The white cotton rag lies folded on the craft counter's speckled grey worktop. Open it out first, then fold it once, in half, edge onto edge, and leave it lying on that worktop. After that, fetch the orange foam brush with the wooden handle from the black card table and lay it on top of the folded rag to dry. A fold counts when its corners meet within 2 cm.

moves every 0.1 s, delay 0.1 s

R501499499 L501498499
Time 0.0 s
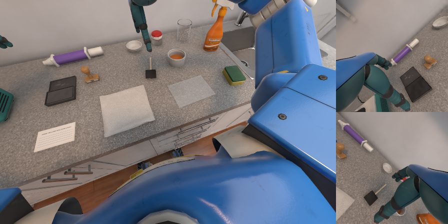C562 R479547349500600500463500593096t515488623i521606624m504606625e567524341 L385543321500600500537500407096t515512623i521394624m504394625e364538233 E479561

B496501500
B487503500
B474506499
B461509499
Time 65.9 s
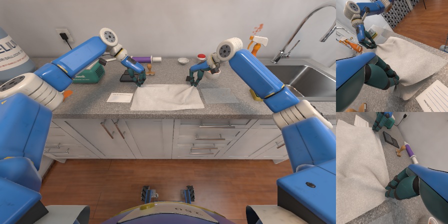C549 R534584380500600500426500567000t515542625i522553626m505552626e600564303 L460583378500600500400500509000t515458624i522452625m507453625e404546310 E500549

hold
hold
hold
R500489498 L500488498500497500500
R500477497 L500476499500493500500
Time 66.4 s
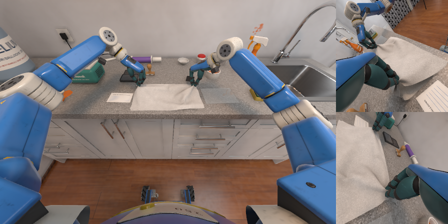C549 R534582379500600500426500567000t515542625i522553626m505552626e600564303 L460580378500600499400500506000t515458624i522452625m507453625e403546310 E500549

R500464496501499500500e497492504 L500463499500489499500e495481497
R500457495e498478507 L500455498500487499500e494477495
R500455496 L499451497500486500500e495476495
R501452497 L500450498501486500500e498476497
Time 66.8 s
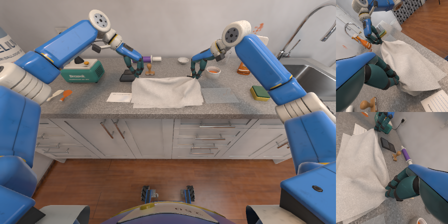C549 R534567378500600501426500567000t515542625i522553626m505552626e599555306 L460564378500600499400500490000t514458624i522452625m506453625e401537308 E500549

R500454499 L499451502501486500500e502476498
R500454503 L500452506500488500500
R500455509 L500453511
R500455514 L501454514500498500500
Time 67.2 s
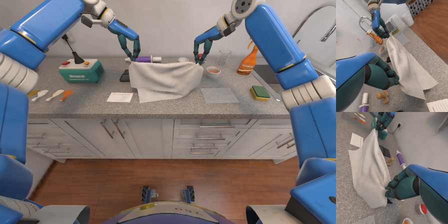C549 R535549380500600500425500567000t515542625i522553626m505552626e595544310 L460545381500600500403500475000t514458624i522452625m506453625e404527309 E500549

R500459515 L501459516
R500465514 L500465514
R501472511 L500473510
R500480507 L500481506
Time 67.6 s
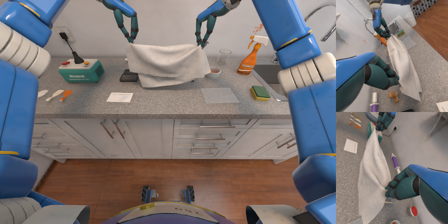C549 R535534387500600500425500567000t515542625i522553626m505552626e586533313 L460530387501600500403501475000t514458624i522452625m506453625e418517312 E500549

R500489503 L500490502
L500496500
hold
hold
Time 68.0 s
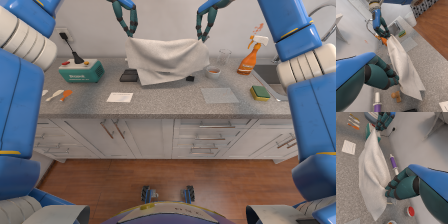C549 R534532387500600500425500567000t515542625i522553626m505552626e585531314 L460528388500600500403500475000t514458624i522452625m506453625e421515313 E500549

hold
R500498498
hold
hold
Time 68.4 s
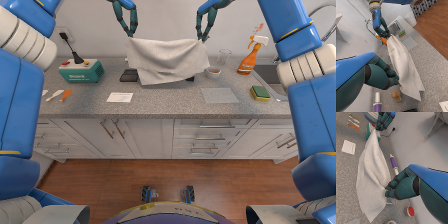C549 R535532387500600500425500567000t515542625i522553626m505552626e585531314 L460528388500600500403500475000t514458624i522452625m506453625e421515313 E500549

hold
hold
L500498498
hold
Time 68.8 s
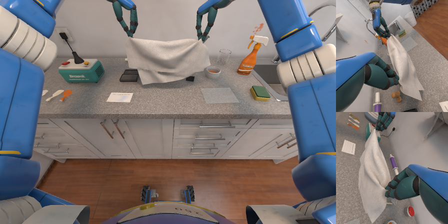C549 R535532387500600500425500567000t515542625i522553626m505552626e585531314 L460528388500600500403500475000t514458624i522452625m506453625e421515313 E500549

hold
hold
hold
hold
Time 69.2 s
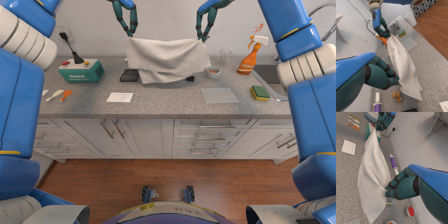C549 R535532387500600500425500567000t515542625i522553626m505552626e585531314 L460528388500600500403500475000t514458624i522452625m506453625e421515313 E500549

hold
hold
hold
hold
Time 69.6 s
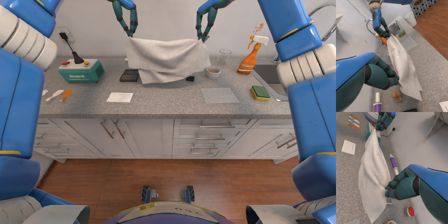C549 R535532387500600500425500567000t515542625i522553626m505552626e585531314 L460528388500600500403500475000t514458624i522452625m506453625e421515313 E500549

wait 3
R497504506 L497503505
R494512512 L494508511
R492523516500501501500 L492517513
R492530514 L492524509
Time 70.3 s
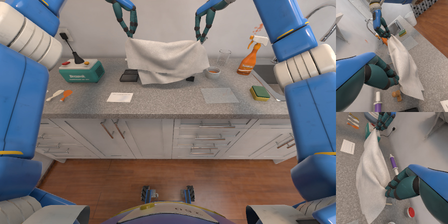C549 R533535391500600500426500567000t515542625i522553626m505552626e582533315 L458531391501600500403500475000t514458624i522452625m506453625e427515315 E500549

R493529504 L494526498501499501500
R496523492500500500500 L496523486e455522493
R498519485 L496521478e455520489
R498521482 L498523474500500499500e460520487
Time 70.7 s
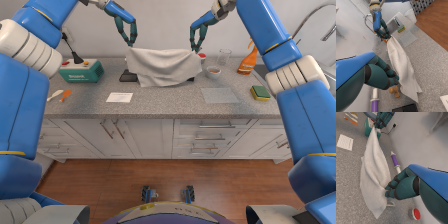C549 R531547391500600500426500567000t515542625i522553626m505552626e585541314 L456541390499600500403499474000t514457624i522452625m506453625e412523311 E500549

R499530480 L500530469
R499536477e522525488 L500536466
R499537475 L499539465
R499535472 L499538464
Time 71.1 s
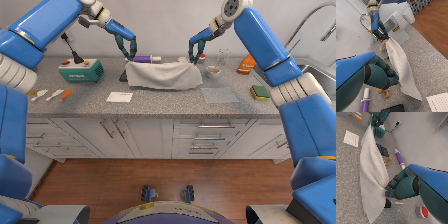C549 R530562382500600500426500567000t515542625i522553626m505552626e594551309 L456557376500600501403500474000t514457624i522452625m506453625e395532303 E500549

R499533468 L499537462
R499531464 L500536462e473514476
R500531463 L500536462e476511476
R501531463 L500536462e477509474
